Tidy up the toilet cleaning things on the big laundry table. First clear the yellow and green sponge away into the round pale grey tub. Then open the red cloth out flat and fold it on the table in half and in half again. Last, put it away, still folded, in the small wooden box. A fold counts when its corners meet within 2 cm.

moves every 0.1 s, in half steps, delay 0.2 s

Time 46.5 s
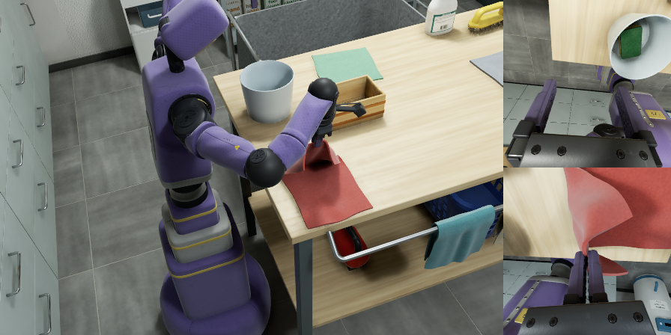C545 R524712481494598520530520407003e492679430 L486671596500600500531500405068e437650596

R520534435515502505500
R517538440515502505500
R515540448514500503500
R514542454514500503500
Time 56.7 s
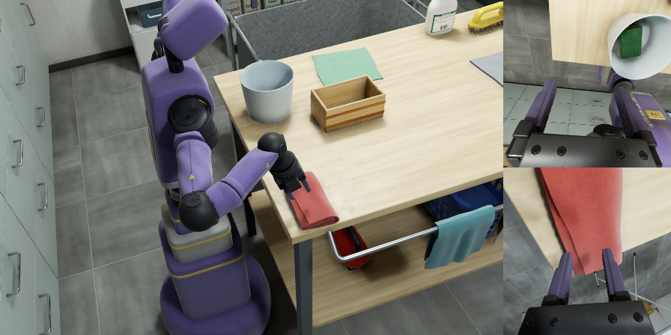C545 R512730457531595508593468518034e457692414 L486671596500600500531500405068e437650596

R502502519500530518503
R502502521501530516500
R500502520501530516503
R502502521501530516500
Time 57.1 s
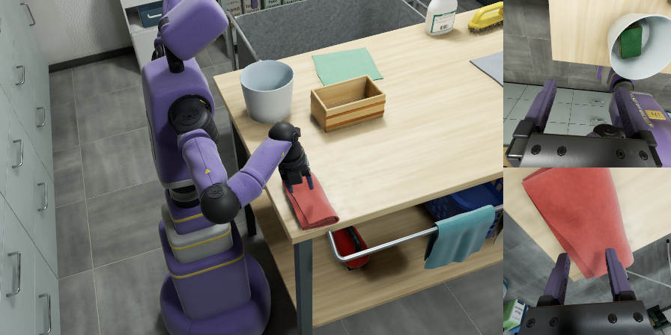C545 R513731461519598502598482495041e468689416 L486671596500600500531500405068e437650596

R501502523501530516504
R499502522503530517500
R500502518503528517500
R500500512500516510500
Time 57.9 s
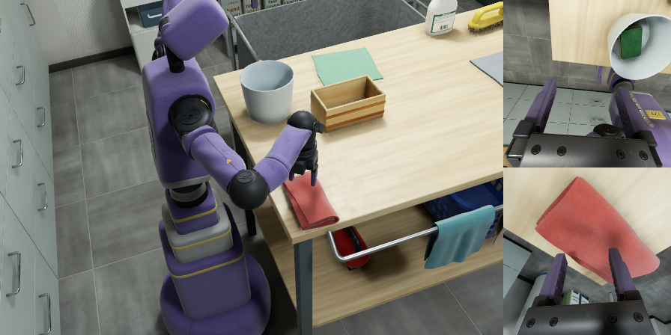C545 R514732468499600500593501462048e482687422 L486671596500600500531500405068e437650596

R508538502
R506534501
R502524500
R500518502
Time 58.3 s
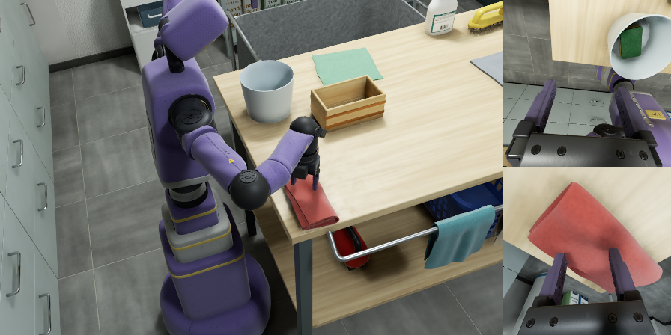C545 R516737468499600500593501462048e483688423 L486671596500600500531500405068e437650596

R498516498
R501510486502498500500
R506502473500496500500
R509502465500494500500
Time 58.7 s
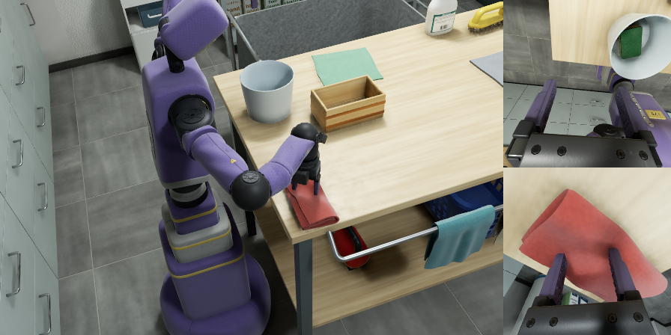C545 R516741468499600500593501463048e484689423 L486671596500600500531500405068e437650596

R509498465500494500500
R505480477
R501464486500500500500
R501464484505510505500
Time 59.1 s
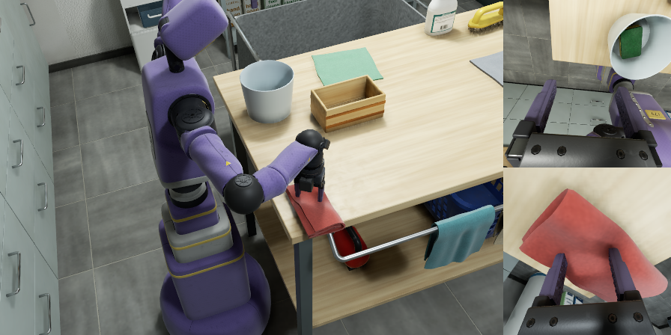C545 R518740462499600500594501466048e480689421 L486671596500600500531500405068e437650596

R503474476512520511500
R507482469516524513500
R507484465517524516500
R505484464517524516500
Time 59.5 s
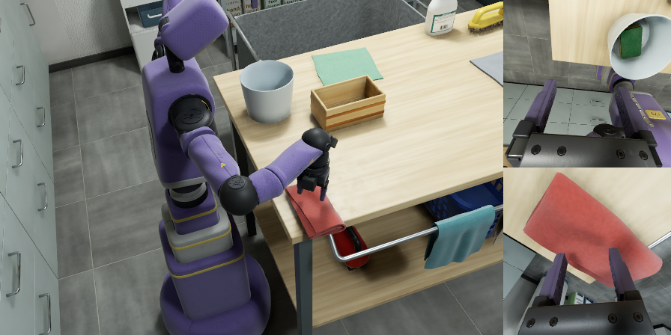C545 R519734457494600507590509457048e478688420 L486671596500600500531500405068e437650596

R505484466515524515500
R507484467515526515500
R507486467517526516500
R507486467517524516500
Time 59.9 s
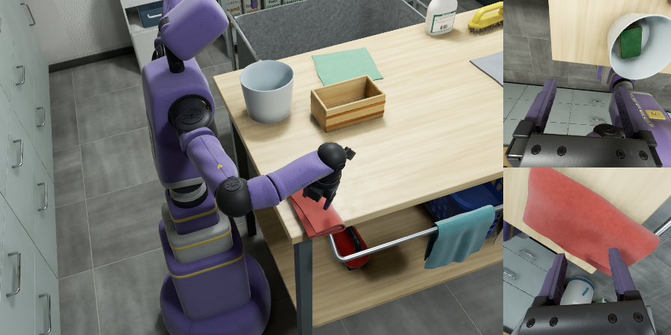C545 R521730449484596522578526444048e476688419 L486671596500600500531500405068e437650596

R507486467515524515500
R508492469515526515500
R508498471515526515503
R505504475515524515500
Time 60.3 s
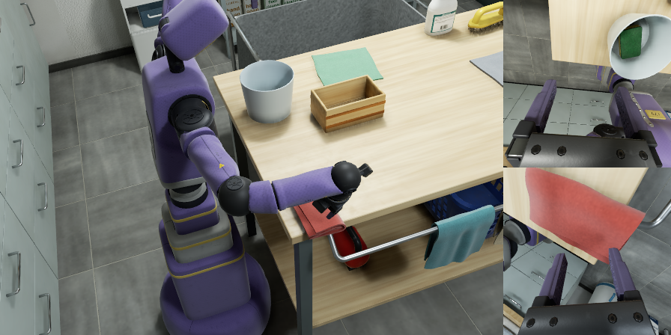C545 R524728441478590539562544434048e477688419 L486671596500600500531500405068e437650596

R505508477515524515506
R504514478515524515500
R506520481515526517504e533502519
R505524485515526517500
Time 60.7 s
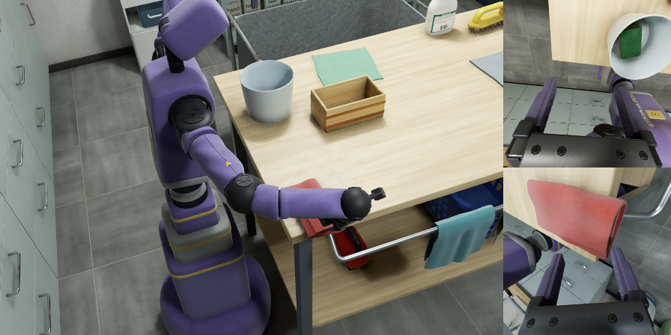C545 R526729435477581554542559431054e481688421 L486670596500600500531500405068e437650596

R505524487514524513500
R500518492509514508500
hold
R498498502
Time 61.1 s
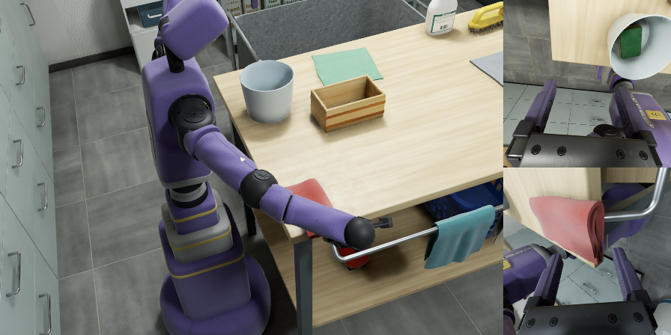C545 R527735432479571567522571433058e488691426 L486671596500600500531500405068e437650596

hold
hold
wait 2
R495498505
hold
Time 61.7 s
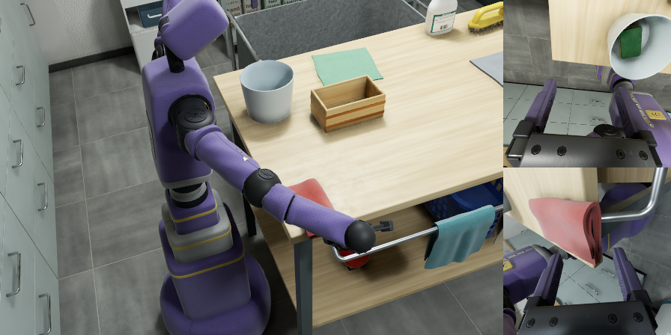C545 R528735431479571568521571433058e490692427 L486671596500600500531500405068e437650596

R495496503
hold
hold
hold
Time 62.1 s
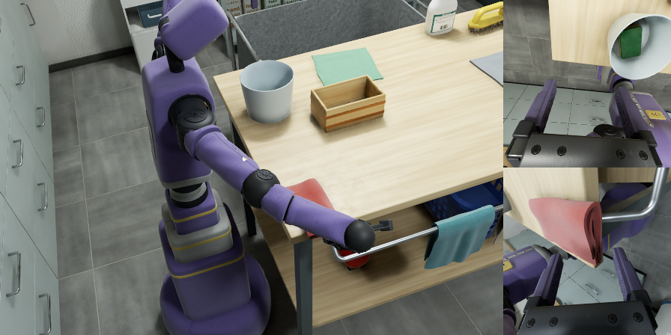C545 R527735432479571567521571433058e489691427 L486671596500600500531500405068e437650596

R494512519
R493524533
R489524532
R490522529
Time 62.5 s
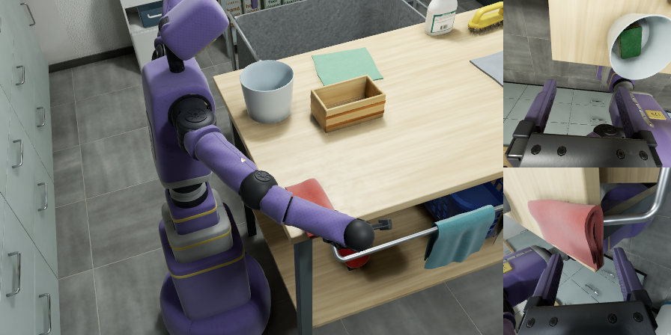C545 R527737434479571567521571433058e488691426 L486671596500600500531500405068e437650596

R491520525
R490518520
R491510512
hold
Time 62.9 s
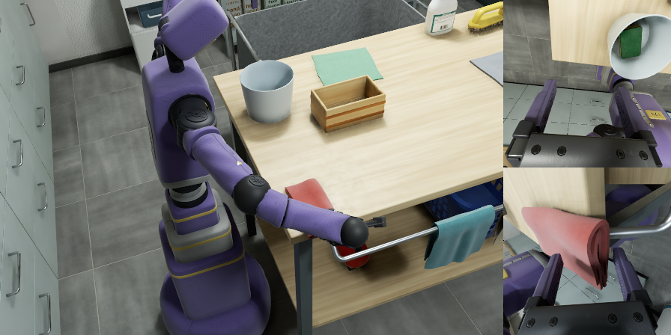C545 R526742440479571567521571433058e484692423 L486671596500600500531500405068e437650596

hold
R498498502500500500460
R498498502500500500460
R498498502498500500460
R498498502498500500490
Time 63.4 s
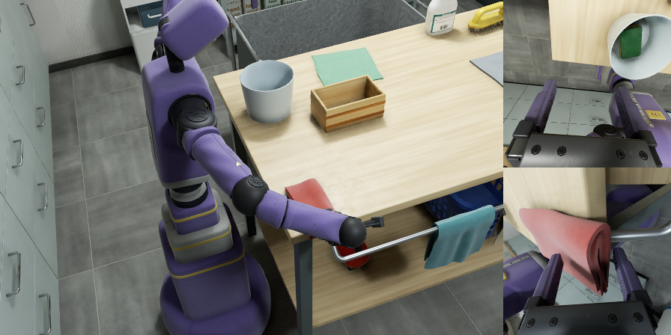C545 R525743441479571568521571433052e483692423 L486671596500600500531500405068e437650596

R496498501500500500490
R496498501500500500490
R498498502500500498490
R498498502500500498490
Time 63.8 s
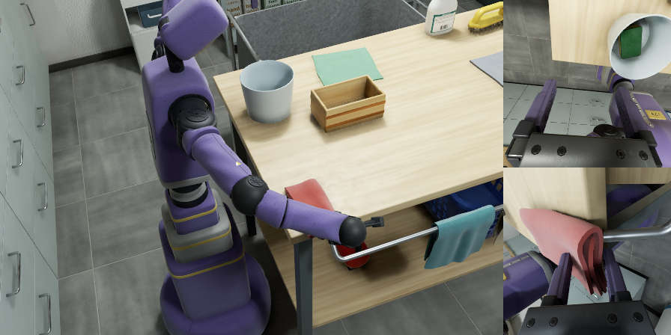C545 R525743441478571567521571432035e483692423 L486671596500600500531500405068e437650596

R498500502500500500491
R498500500500500500491
R498500500498500500494
R498502502498500500494
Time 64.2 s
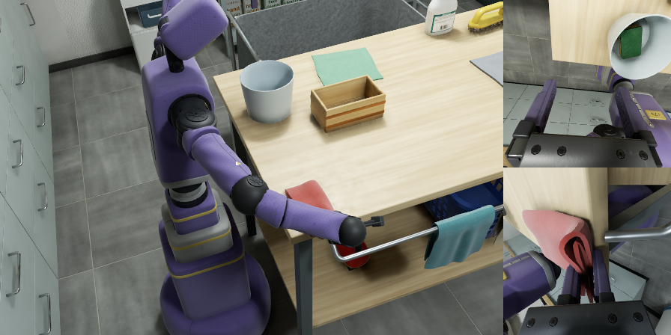C545 R525743441479571568522571433012e483692423 L486671596500600500531500405068e437650596

R496500501500500500494
R496500499
hold
hold
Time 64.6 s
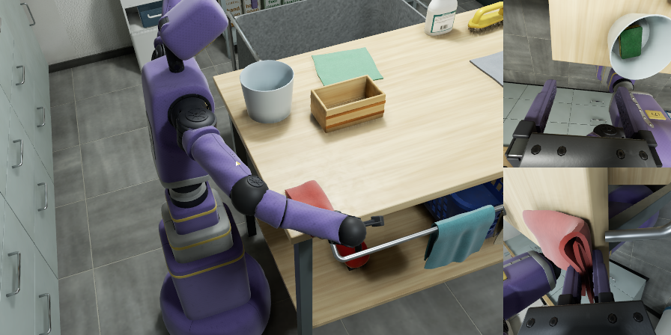C545 R525743441479571568522571433011e483692423 L486671596500600500531500405068e437650596

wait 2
R496472507
R493442513498500500500
R494428521498502500500
R494422529496508499500
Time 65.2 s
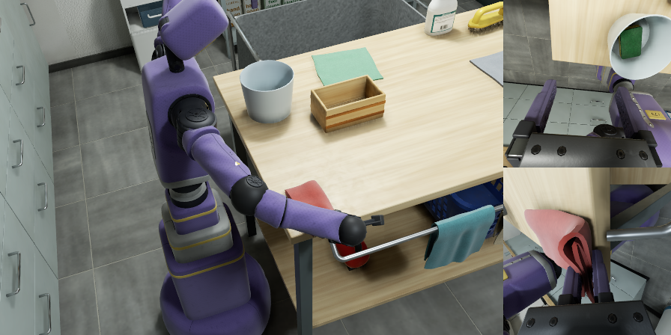C545 R525742441479571568521571433011e482691422 L486671596500600500531500405068e437650596

R498414538492514498500
R502410547488518500500
R505410552488522500500
R507412555488524498500
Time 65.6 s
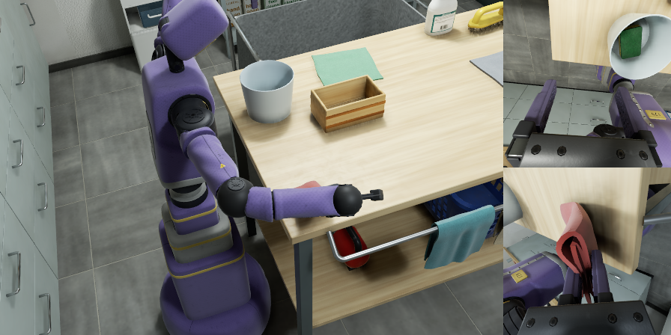C545 R525724447484574565518567428010e476688419 L486670596500600500531500405068e437650596

R510420559488526498500
R515430566490528500500
R518444569496532501500
R522456570500536500500
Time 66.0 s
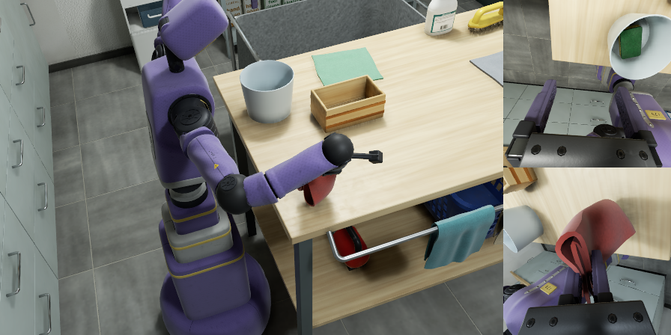C545 R527705459496581558506558419010e477686420 L486671596500600500531500405068e437650596

R526464571500538498500e528478522
R528468573502538498500e534474525
R527468575502538500500e538472532
R527470575502538500500
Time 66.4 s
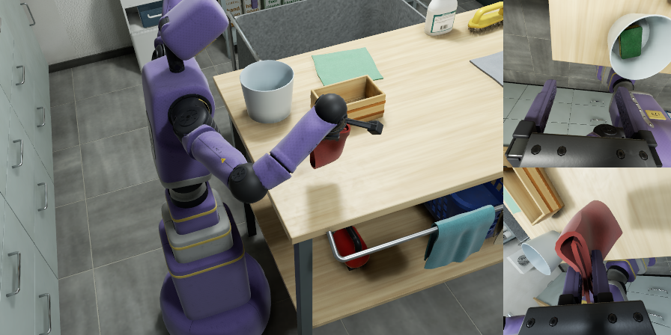C545 R533696474510583555485556419010e484682424 L486671596500600500531500405068e437650596

R527472575500536498500
R527472575500536498500
R527472575502538500500
R528472573502538500500
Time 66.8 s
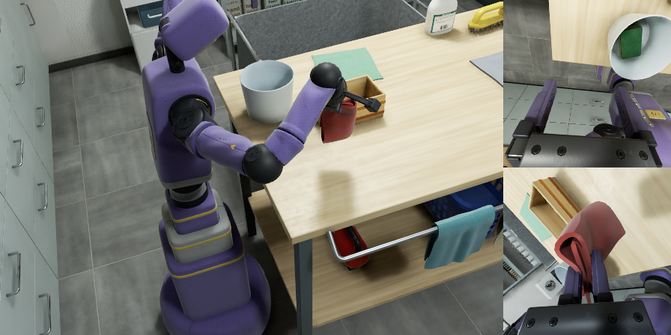C545 R539690489523583551465556425010e492675431 L486671596500600500531500405068e437650596

R527476575502538498500
R525482579500538498500
R523486586500538498500
R523492595502538498500e522466603
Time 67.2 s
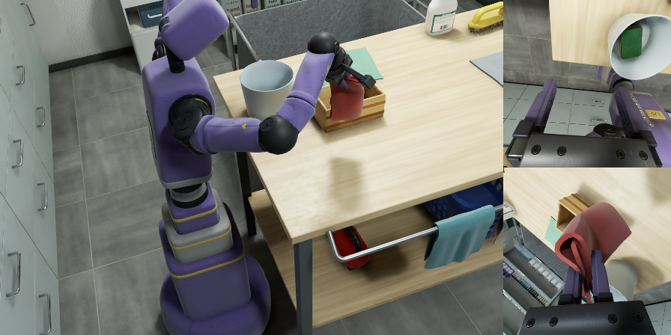C545 R546684508538583541444556439010e500668445 L486671596500600500531500405068e437650596

R520496598502536498500
R518498598502536498500
R518502598502536498500
R516502589500534498500
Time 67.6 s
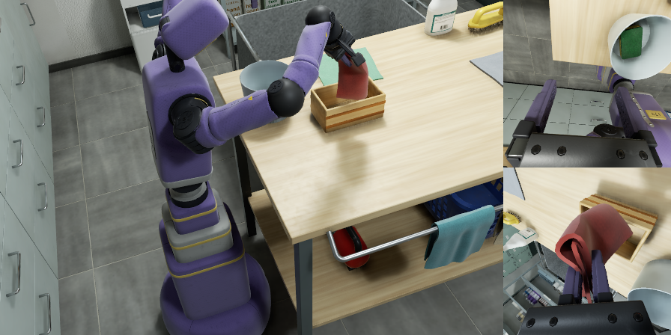C545 R552682528548583529429556457010e504660467 L486671597500600500531500405068e436650596

R507502555500522498500
hold
hold
hold
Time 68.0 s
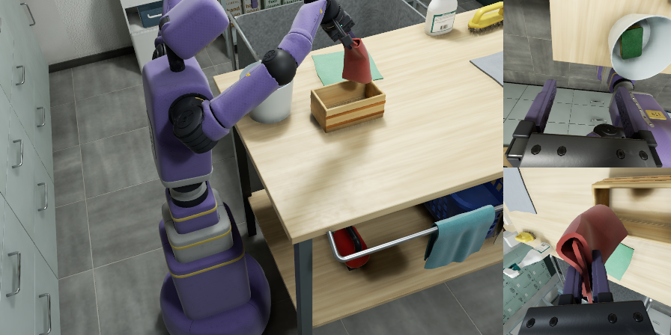C545 R555683547553583517422556473010e502660492 L486671597500600500531500405068e436650596

hold
R498500500
hold
hold
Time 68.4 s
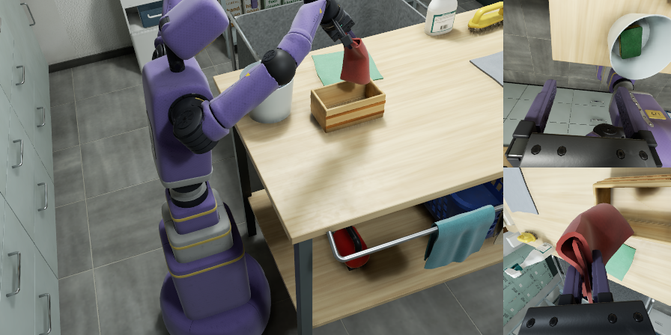C545 R555683547554582518422557474010e502660492 L486671596500600500531500405068e436650596

R495498495502502500500
hold
R497500495
hold
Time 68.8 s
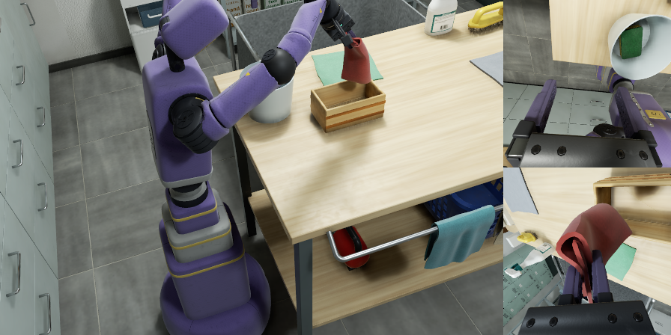C545 R556683547554583518422556474010e502660492 L486671597500600500531500405068e436650596

hold
hold
hold
hold
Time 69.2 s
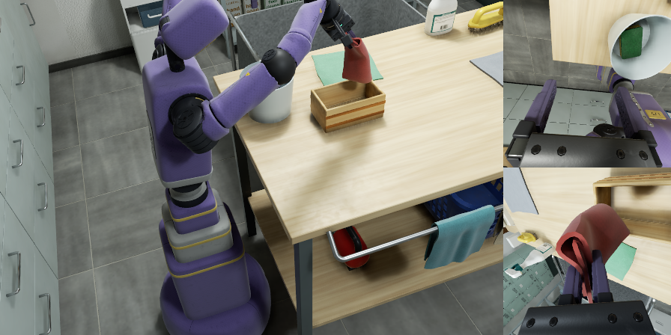C545 R556683547554583518422556474010e502660492 L486671597500600500531500405068e436650596

hold
hold
R506522483502502498500
R512546472
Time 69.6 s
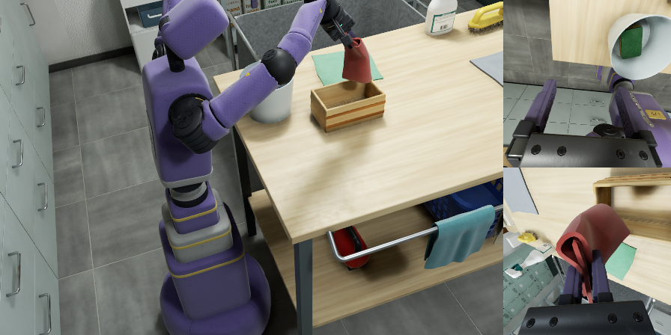C545 R556683547554583518422556474010e502660492 L486671597500600500531500405068e436650596

R511558476
R506560489e512524490
R499560504
R494562509
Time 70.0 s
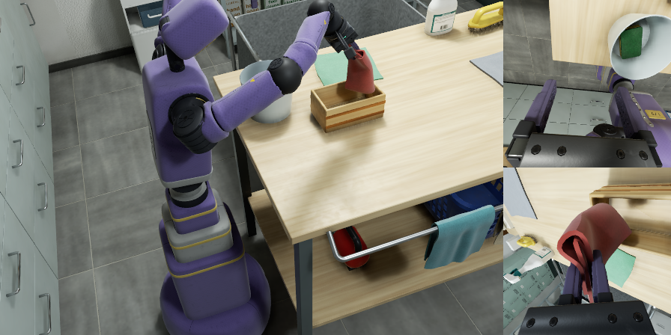C545 R558691543554582518422557475010e505664486 L486671597500600500531500405068e436650596

R488564510500500502500
R484562509499500506500
R476560505498502510500
R471558502497502514500
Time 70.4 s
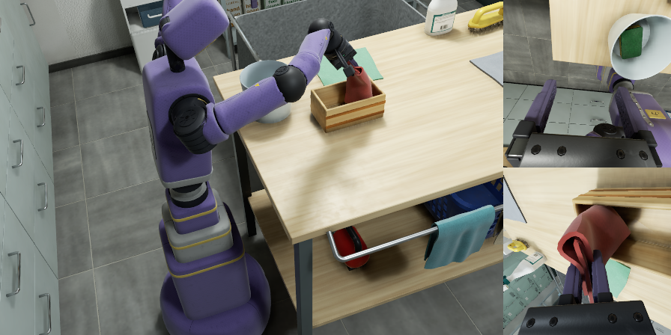C545 R558706546554582518422557475010e507669486 L486671597500600500531500405068e436650596

R469554502496500518500
R469552500496500520500e501520516
R468550495493500523500
R469544493490500529500
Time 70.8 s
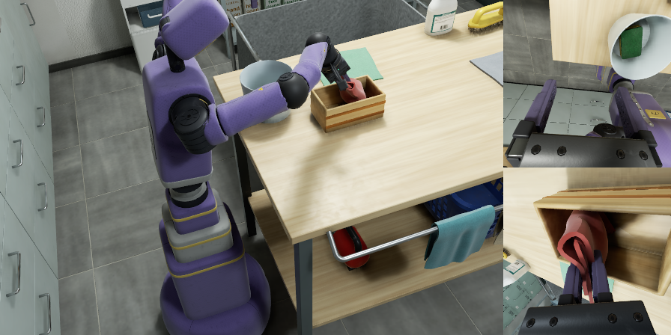C545 R552719547546588515417548473010e509675488 L486671597500600500531500405068e436650596

R469542493490500531500
R469542492492500531500
R471538490492500527500
R476528489493500523500
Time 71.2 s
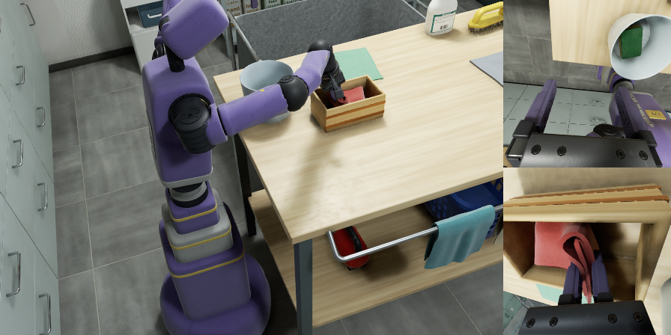C545 R546730547528596509409529471010e508680491 L486671597500600500531500405068e436650596

R483514492495498513500
hold
hold
hold
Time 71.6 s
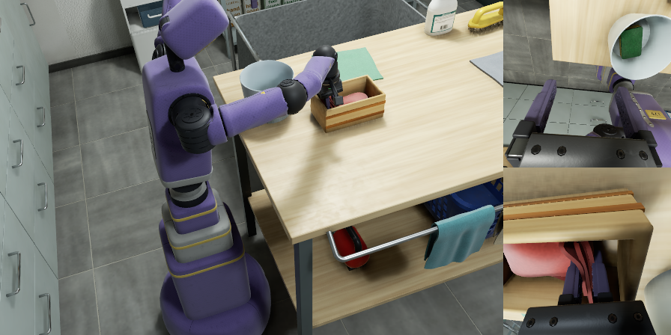C545 R542736546512599505406513469010e508684494 L486671597500600500531500405068e436650596

hold
R497500495498500502510
R499500494498500502516
R499498494
R499494494
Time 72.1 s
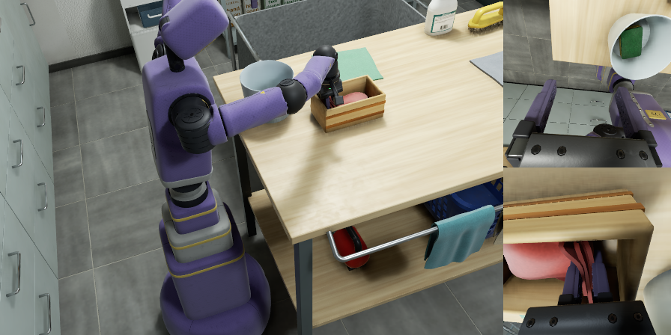C545 R542736546512599504406512469012e508684495 L486671597500600500531500405068e436650596

R497474493
R495458493500500500490
R493458492500500500490
R492466490500500500490
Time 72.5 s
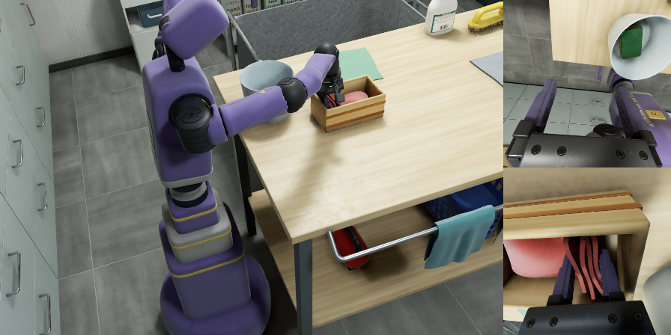C545 R542733545511599503406512469026e508683495 L486671597500600500531500405068e436650596

R491476486500500500492
R491488484500500500492
R491510486500500500492
R490530488
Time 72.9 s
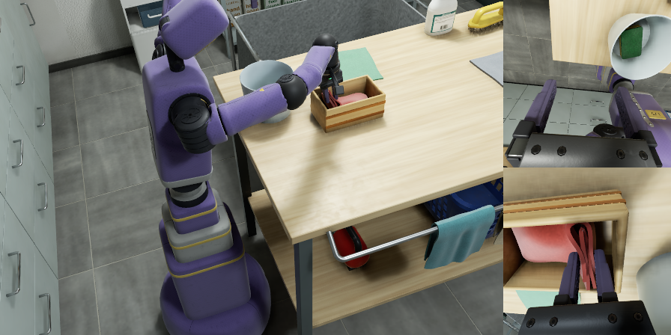C545 R541726544511599503406512469016e508679493 L486671597500600500531500405068e436650596

R491534492500500500495
R495530495500500500495
R497526495500500500495
R496522497
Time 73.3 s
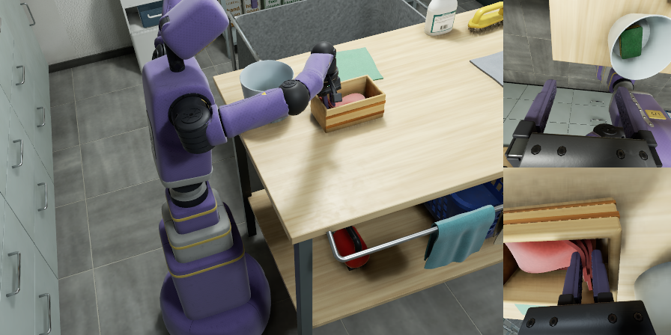C545 R540732542511599503406512469010e509681490 L486671597500600500531500405068e436650596

R496522497e498506510
R496520497e498508510
R495514503500502500495
R494512509500502502495
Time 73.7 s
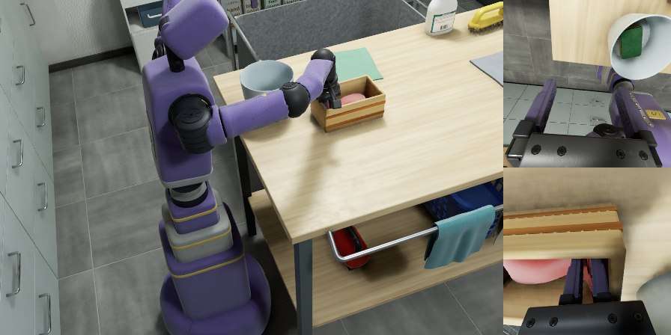C545 R540737542512599503406512469009e509683490 L486671597500600500531500405068e436650596

R491512512
R491512514
R493510515
R493508513502498500500
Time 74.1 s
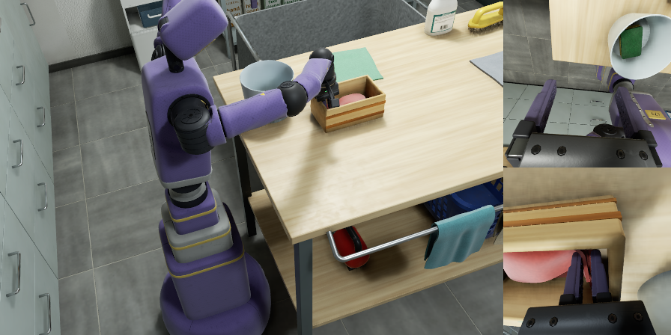C545 R539737545511599502405512470009e509684493 L486671597500600500531500405068e437650596

hold
hold
hold
hold
R493486503
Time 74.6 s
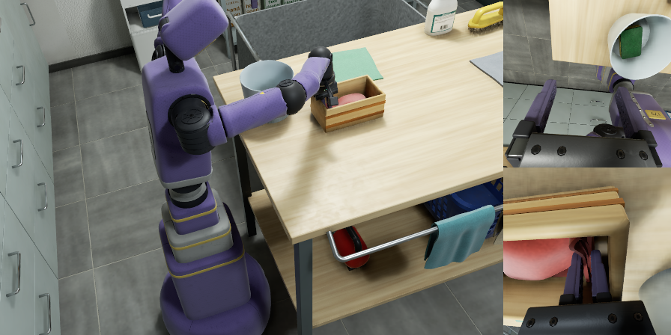C545 R539738546512599502405512470009e508684495 L486671596500600500531500405068e437650596

R495464503502498500504
R498446498
R498432491503500496510
R500422488504500493504
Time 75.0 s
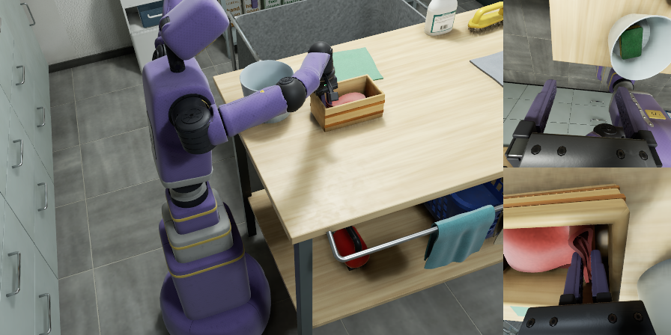C545 R539734547511599503406512469009e508683495 L486671597500600500531500405068e437650596

R503416486502500492506
R499416475502496492500e493454484
R496424460504492493526
R489440436501484496500
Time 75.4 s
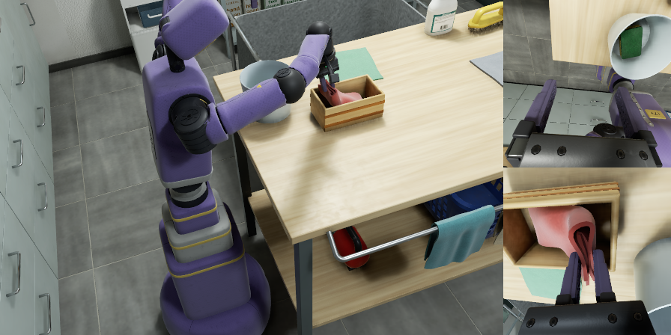C545 R539715545516599505407517469019e507674493 L486671597500600500531500405068e436650596

R483456417500476502515
R480466408499474504500
R480470408497474504514
R480470408497474504500
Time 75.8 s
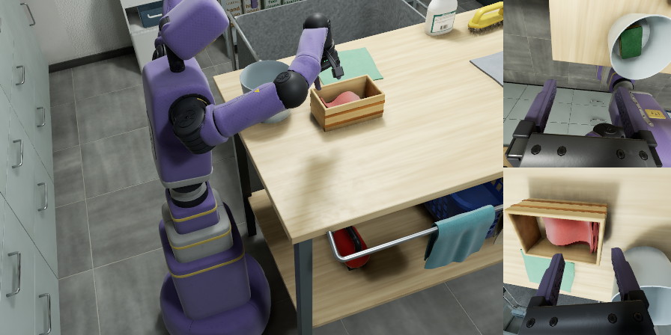C545 R537703531518598509412520456054e508667478 L486671597500600500531500405068e437650596

R479472414497476504500e486496432
R487484446497484504500
R494496480
hold
